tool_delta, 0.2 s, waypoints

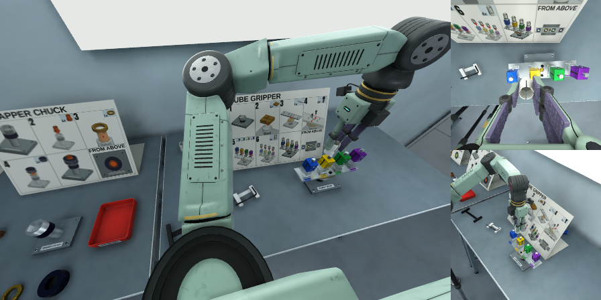R 324 316 311, -1 100 0, 99 1 16, 25. Base. Head -12 48. Camera 541, 0 74 67, 100 0 0

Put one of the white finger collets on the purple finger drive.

R503546500499500497476 B500500500 E500500
